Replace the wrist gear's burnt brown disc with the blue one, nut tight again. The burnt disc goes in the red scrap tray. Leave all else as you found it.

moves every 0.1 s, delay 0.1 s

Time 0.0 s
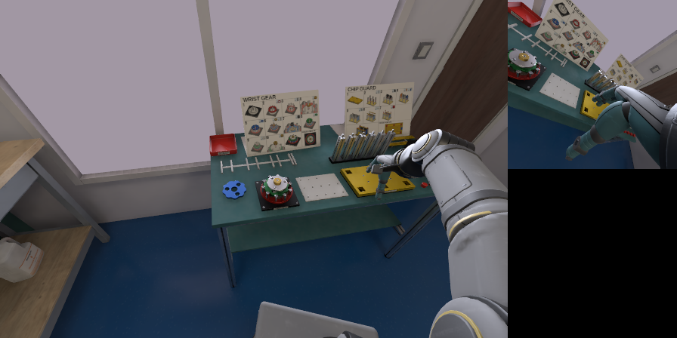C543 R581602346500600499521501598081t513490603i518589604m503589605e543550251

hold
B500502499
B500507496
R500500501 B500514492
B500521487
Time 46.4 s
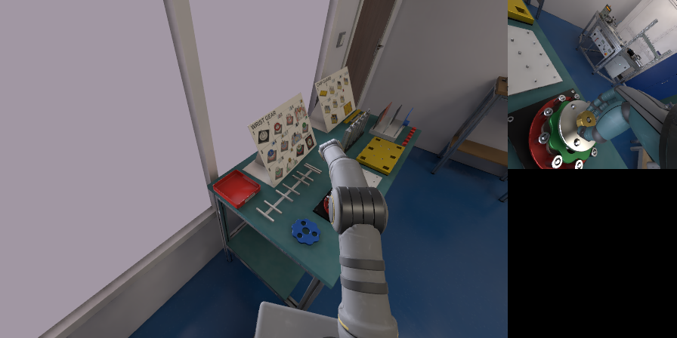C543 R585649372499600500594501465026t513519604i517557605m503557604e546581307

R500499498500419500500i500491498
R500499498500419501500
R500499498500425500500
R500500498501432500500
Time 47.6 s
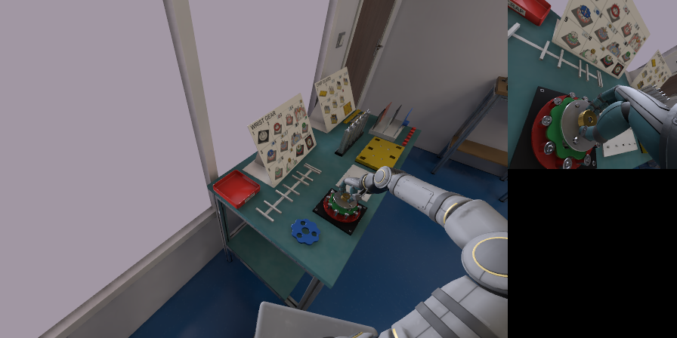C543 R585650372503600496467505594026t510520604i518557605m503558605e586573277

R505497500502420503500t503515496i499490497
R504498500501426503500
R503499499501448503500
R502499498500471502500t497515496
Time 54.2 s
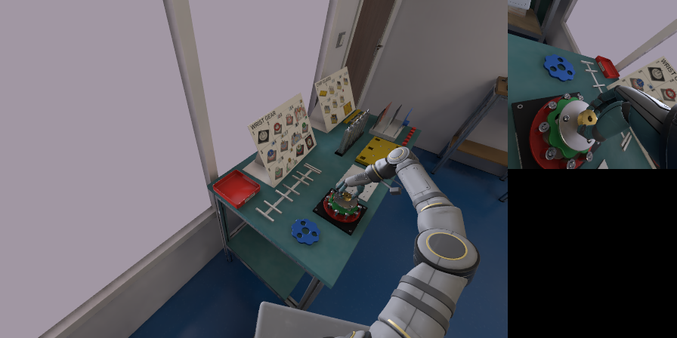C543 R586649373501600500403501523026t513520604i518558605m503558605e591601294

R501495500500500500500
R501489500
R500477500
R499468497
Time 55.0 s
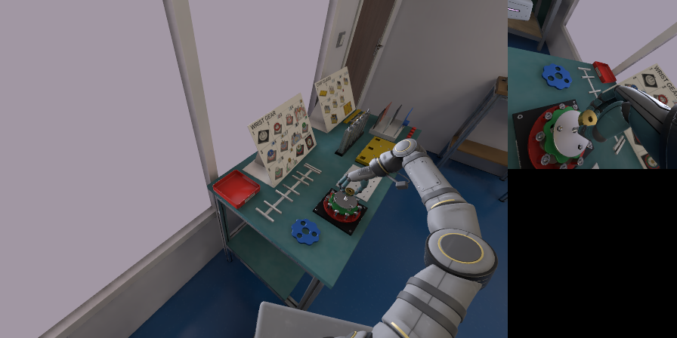C543 R584639368501600500403501523026t512520604i518558605m503558605e593594289

R464498431
R463502431
R464510434e503483438
R468521438
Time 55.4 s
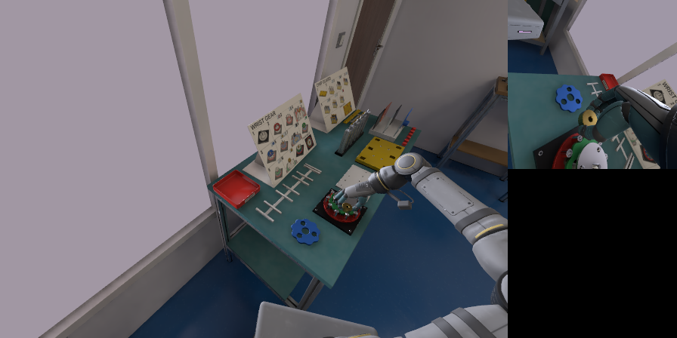C543 R573637348502600500403502523026t512520604i518558605m503558605e598584267

R475538451
R482553465
R489561481
R494560491
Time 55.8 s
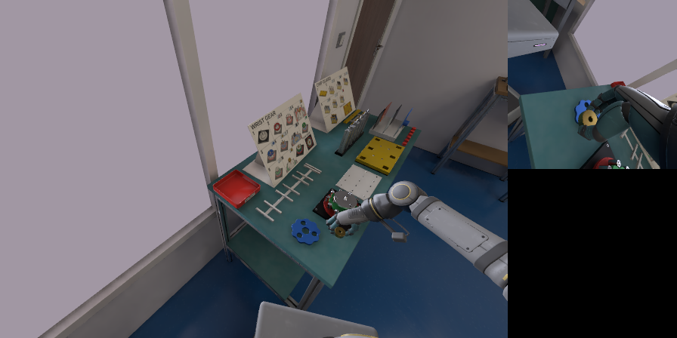C543 R565647332502600500403502523026t512520604i518558605m503558605e599582253

R498549497
R499538499
R500526500
R500518501
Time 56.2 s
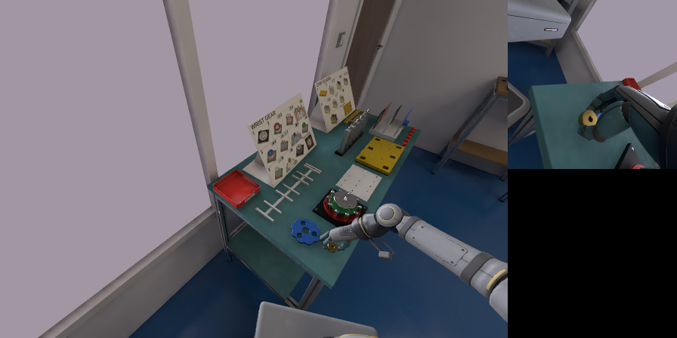C543 R563664329501600499403501523026t512520604i518558605m503558605e602588255

R501511501
hold
hold
R500500500
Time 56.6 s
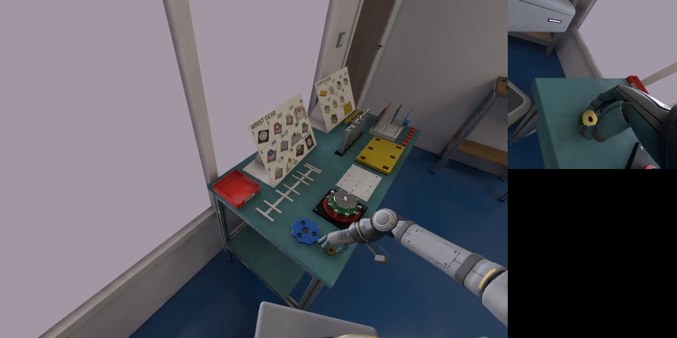C543 R563668329501600499403501523026t512520604i518558605m503558605e603590256

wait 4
R500499501t502515496m500494498
hold
hold
Rt501508498i500494499m500497499
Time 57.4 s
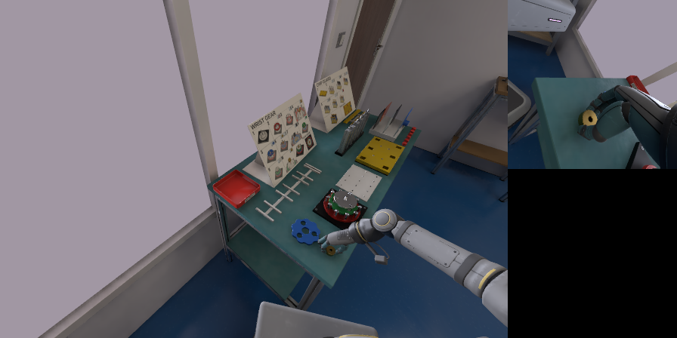C543 R563668329501600500403501523026t513520604i517558605m503558605e603590256

Rt499500500i501500500m501500500
Rt499499500i500501500m500501500
Rt500499500i500502500m500502500
Rt500499500i499502500m500503500
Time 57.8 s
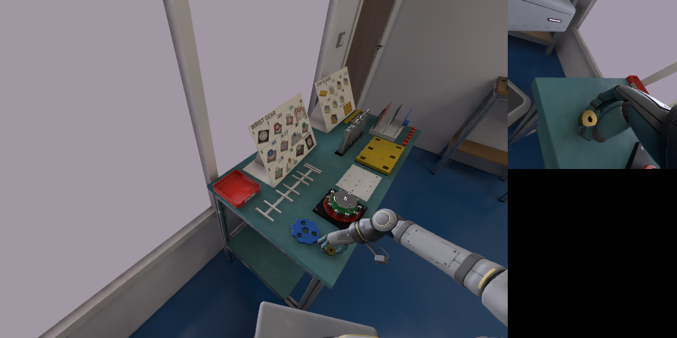C543 R563668329501600500403501523028t512518605i518559605m503559605e603590256

Rt500498500i500503500m500503500
Rt500492500i500508500m500508500
hold
hold
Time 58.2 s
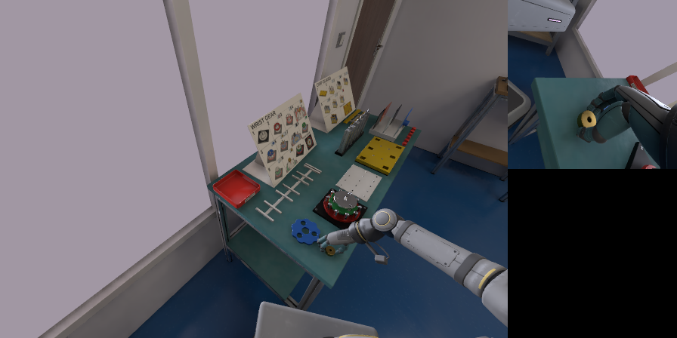C543 R563668329501600500403501523035t512516605i518563606m503564605e603590256

hold
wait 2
R500496500
R500491500
R500481500
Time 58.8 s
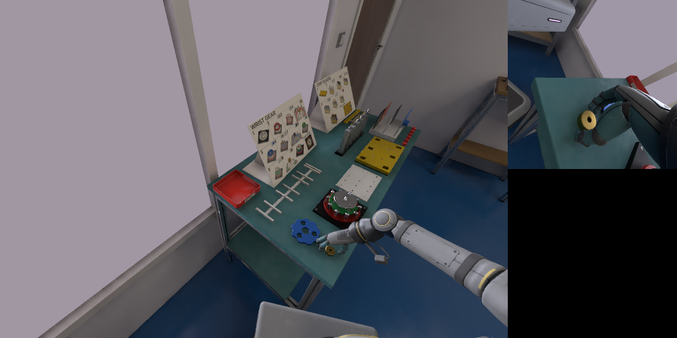C543 R563668329501600500403501523046t512510605i518568605m503568605e603590256

R500470500
R500456501
R501443501500501500500
R505438507500508500500
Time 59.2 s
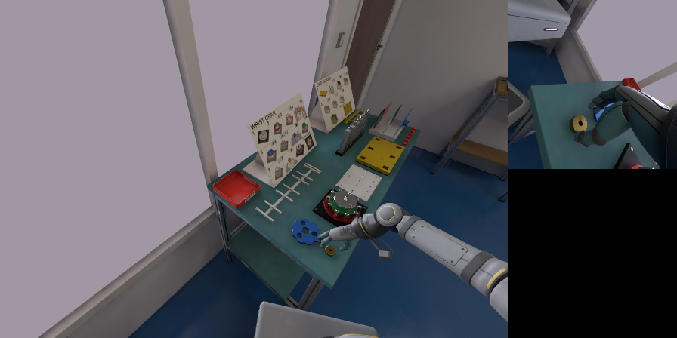C543 R563660329501600500403501523046t512510605i518568605m503568605e601586254

R509441516500519500500e486477486
R514453525501529500500
R516468532501537500500
R517481535501541500500
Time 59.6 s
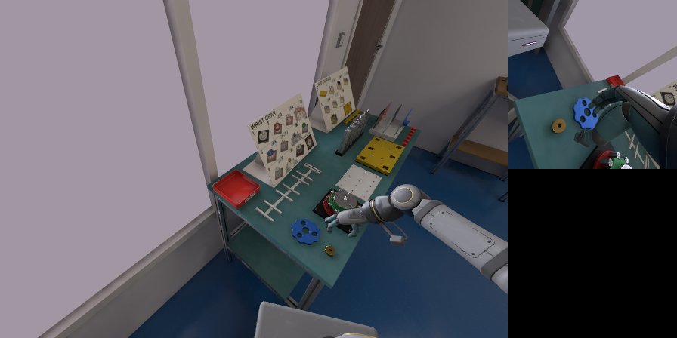C543 R566642333502600500408502538046t512510605i518568605m503568605e597578250

R517490537501542500500
R518495537502543500500
R518498539502543499500
R519499539501543499500
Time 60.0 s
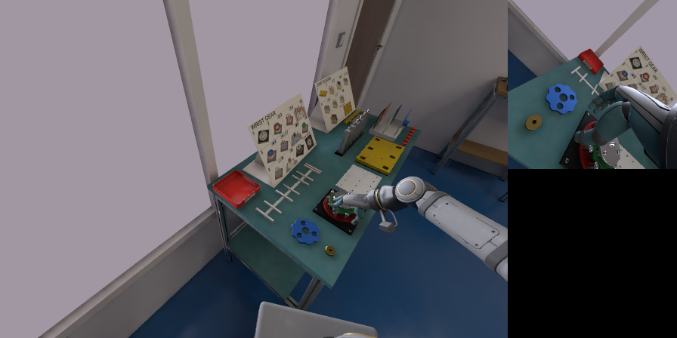C543 R571637344502600499433502574046t512510605i518568605m503568605e591570251

R519500539501543498500
R519500538501543498500
R519500538502543498500
R519499538502543498500
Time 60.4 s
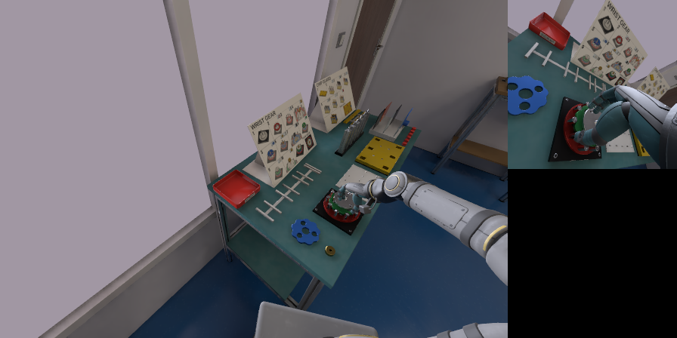C543 R577638356502600498474503597046t512510605i518568605m503568605e579561259

R520499539502543497500
R518502536502540497500
R515510531502534497500
R511517522502525498500
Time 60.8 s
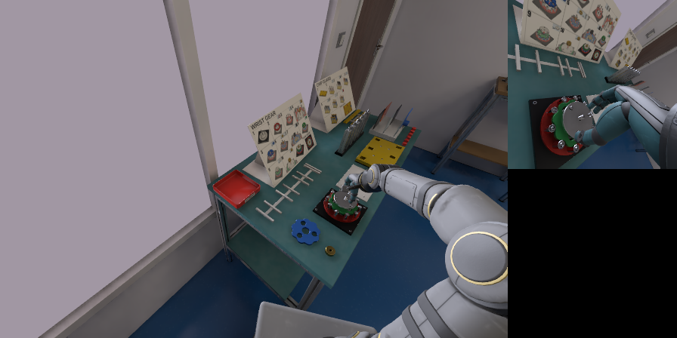C543 R582639367503600497520503598046t512510605i518568605m503568605e565557273

R507522512
R504519505
R502513501
hold
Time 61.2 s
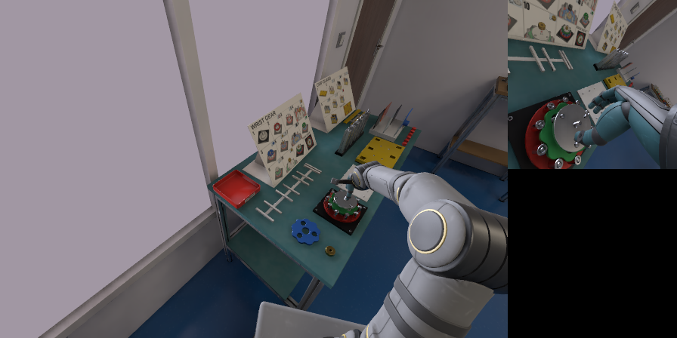C543 R585645372503600498541501591046t512510605i518568605m503568605e561560282

hold
hold
R500500500
hold
Rt501487500i500514500m500513500
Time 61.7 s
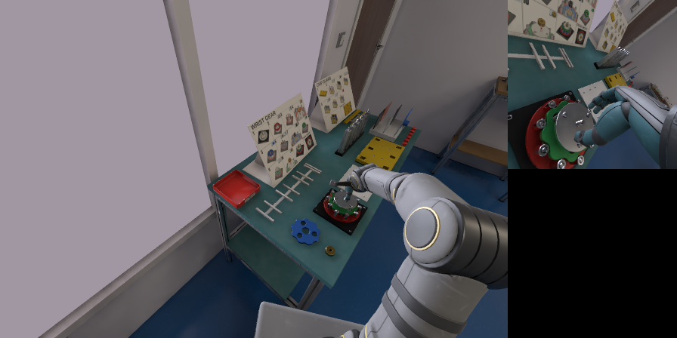C543 R585646372504600498541500591046t512510605i518568605m503568605e561560282

Rt501476497i500518499m500526499
Rt501478497i500518498m500525499
Ri501515496m500517498
Ri501511496
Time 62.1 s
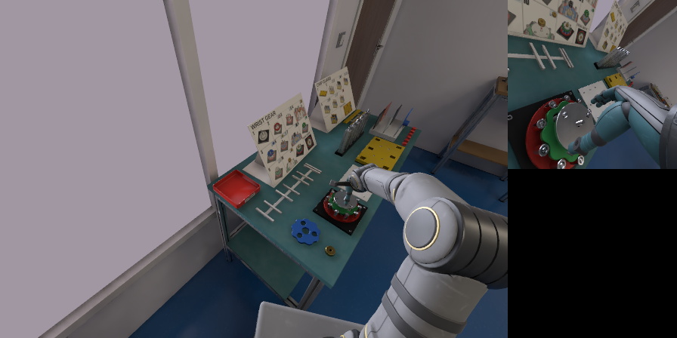C543 R585646372504600498541500591081t513491603i518585605m503591605e561560282

hold
hold
hold
hold
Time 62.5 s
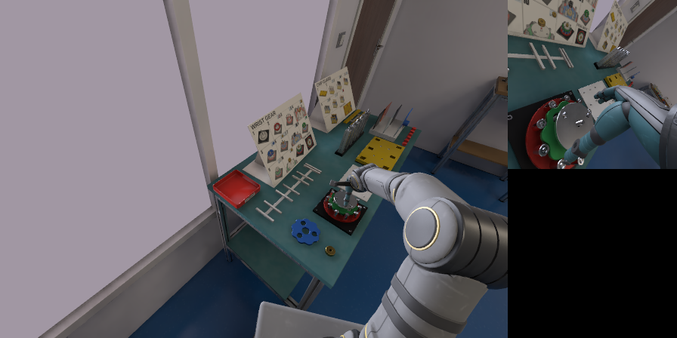C543 R585646372504600498541500591081t513485602i519596601m503598604e561560282

hold
R500506500499500499500i500498501
R500512500
R500517499
R500518499
R500516499
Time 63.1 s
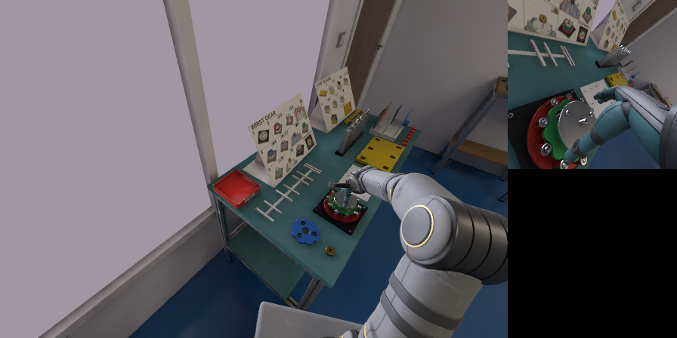C543 R585649372505600497541501591081t513486602i519594602m503598604e560560283

R500513499
R500508500
hold
R501502500
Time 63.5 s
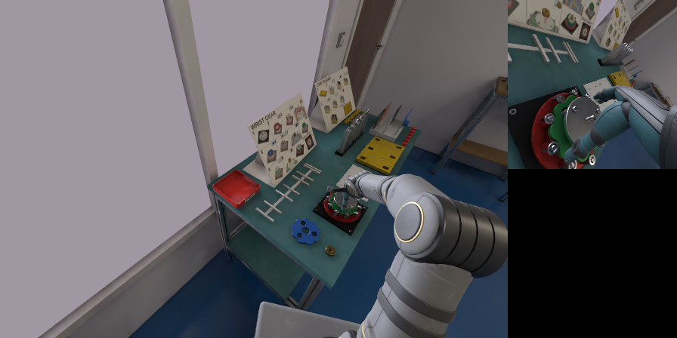C543 R585653372505600497541501591081t513486602i519594602m503598604e560562286

hold
hold
hold
R500500500
Rt499506502i499488503m500489501
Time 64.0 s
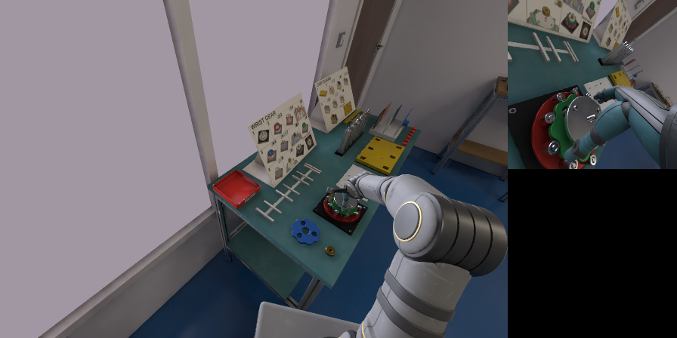C543 R585654372505600497541501591081t513486602i519594602m503598604e560562286

Rt499508503m500487502
hold
Rt500506501i500497501m500494500
Rt500503501i500494501m501500500
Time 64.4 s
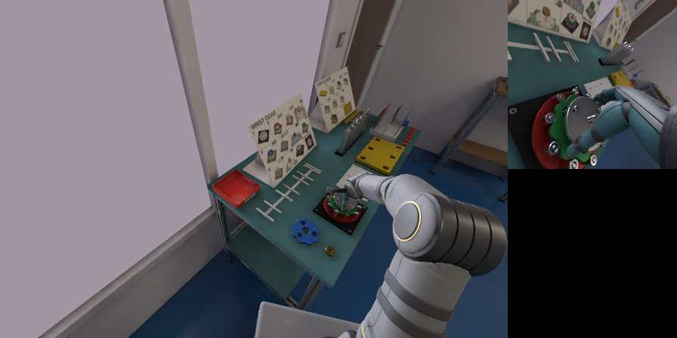C543 R585654372505600497541501591081t513492604i518585604m503586605e560562286

Rt500508502i500490502m500499500
Rt500513503i499487502m500496501
Rt500515503
Rt500515503i499486501m500495500
hold
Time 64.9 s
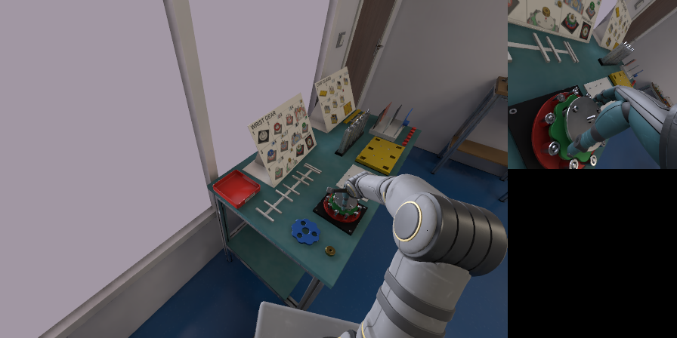C543 R585654372505600497541501591079t513493604i518583605m503584605e560562286

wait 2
R500496500
R500492500
R500488500
R500484499
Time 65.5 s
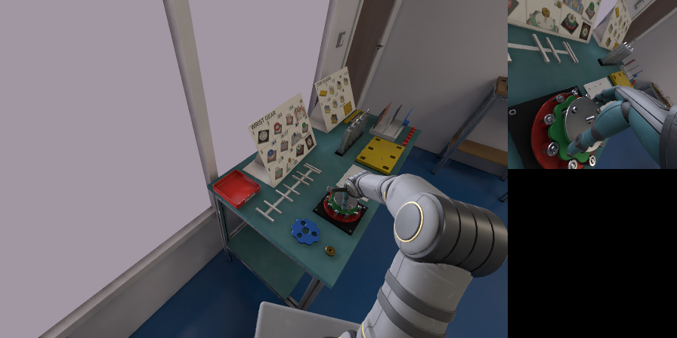C543 R585652372505600497541501591077t513494605i518583605m503584605e560562285

R500482498t500511502
R499477497
R493469497500501500500t500490497i500504500m500501500
R500500500500500500500t500491498i500510500
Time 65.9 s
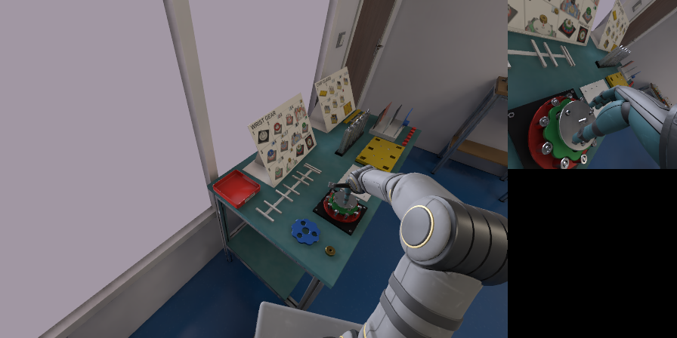C543 R585647372505600497541501591056t513507607i517571606m503581605e560560283

R502510501t500490498
Rt500495499
Rt500497499i500501500
hold
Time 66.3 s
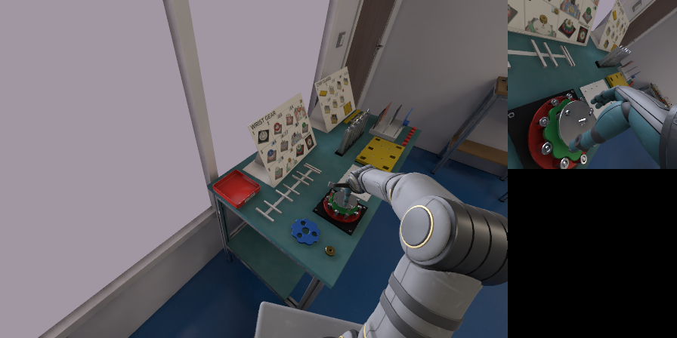C543 R585648372505600497541501591073t513497605i518582606m503583605e560560283

Rt500497499m500503500
R500500500t501493499i501507498m500508499
Rt501494499
Rt501495499i501507498m500508499
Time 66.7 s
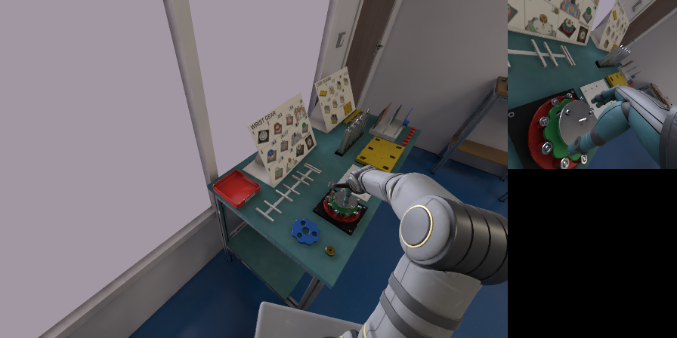C543 R585648372505600497541501591081t513492604i518586605m503588605e560560283

Rt500494498i500506498
Ri500505498m500504499
Ri500505498m500504500
hold
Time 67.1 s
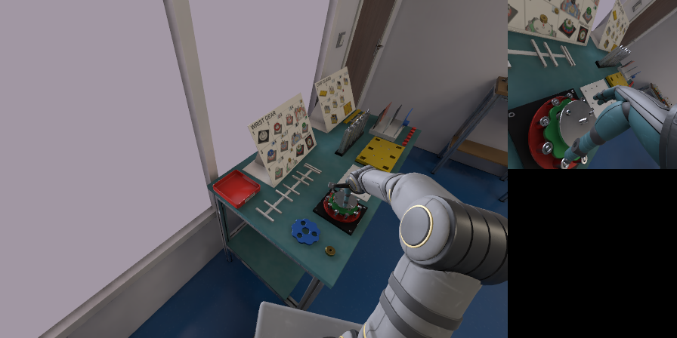C543 R585648372505600497541501591081t513486602i518594602m503594604e560560283

hold
Rm501502500
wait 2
R500492500
R500486501
R500484501
